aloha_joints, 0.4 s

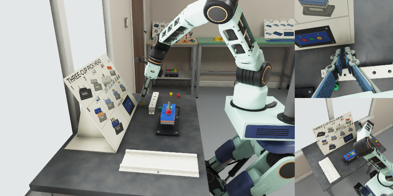R joints -47 42 -79 121 71 53 106, 509 -87 903, 34 3 -94, 8 -100 -1, 9. Torso joints 280. Camera 389 923 1314, 9 -92 -38, -100 -8 -2
[-0.819, 0.729, -1.377, 2.108, 1.242, 0.931, 1.846, 0.06, 0.280]

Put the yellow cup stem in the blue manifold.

[-0.824, 0.725, -1.384, 2.105, 1.233, 0.935, 1.853, 0.00, 0.280]
